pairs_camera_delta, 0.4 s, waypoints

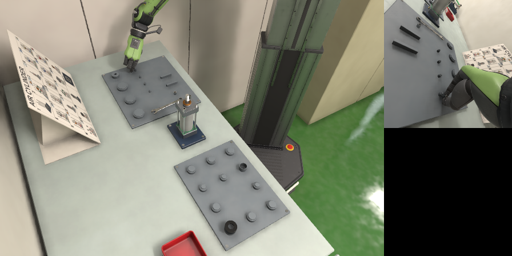R -261 -260 1330, -34 58 74, -8 77 -64, 0, tips 15 36 124, 16 56 126, 6 43 70, -10 40 61. Base. Camera 881, 3 -64 -77

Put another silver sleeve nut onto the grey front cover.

position x=+0 y=-5 z=-6 rotation rx=+0.1 ry=+0.0 rz=+0.0 thumb thumb_x=+2 thumb_y=+8 thumb_z=-2 index index_x=+2 index_y=-8 index_z=-3 middle middle_x=+0 middle_y=+0 middle_z=-4 ring ring_x=+0 ring_y=+1 ring_z=-3 | base forward=+0 left=+0 turn_left=+0.0
